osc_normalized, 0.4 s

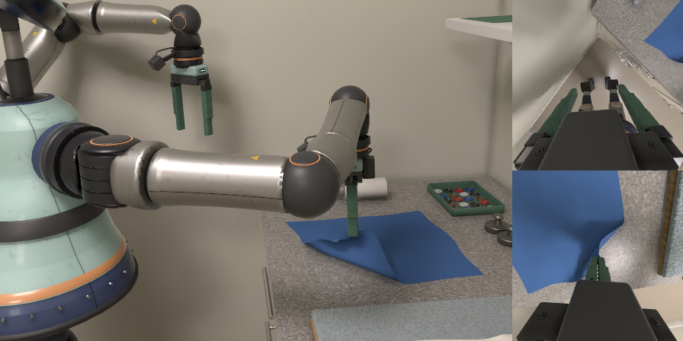R 415 -417 987, -5 -7 -100, -85 -52 7, 2. L 411 -6 1126, 0 0 -100, 0 -100 0, 80. Camera -401 -936 1428, 70 64 -32, 67 -74 -5

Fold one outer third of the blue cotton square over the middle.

[0.329, 0.107, 0.091, -0.063, 0.040, 0.425, 0.91, 0.000, 0.000, 0.000, 0.000, 0.000, 0.000, -1.00]
